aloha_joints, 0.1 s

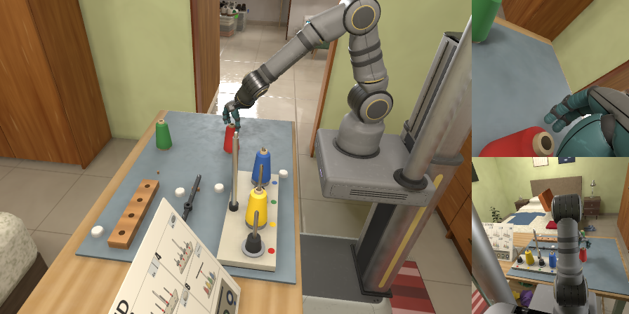R joints -11 15 -5 120 -55 37 102, 476 -36 117, 0 0 -100, 61 -79 0, 54, tips 12 6 105, 18 72 106, 4 72 106. Torso joints 529. Base. Camera 373 889 662, 7 -80 -59, -99 -11 3
[-0.196, 0.260, -0.086, 2.098, -0.955, 0.654, 1.774, 0.67, 0.012, 0.006, 0.105, 0.018, 0.072, 0.106, 0.004, 0.072, 0.106, 0.529, 0.000, 0.000, 0.000]

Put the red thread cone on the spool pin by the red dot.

[-0.209, 0.306, -0.097, 2.101, -1.001, 0.626, 1.839, 0.58, 0.012, 0.009, 0.105, 0.018, 0.069, 0.106, 0.004, 0.068, 0.106, 0.529, 0.000, 0.000, 0.000]
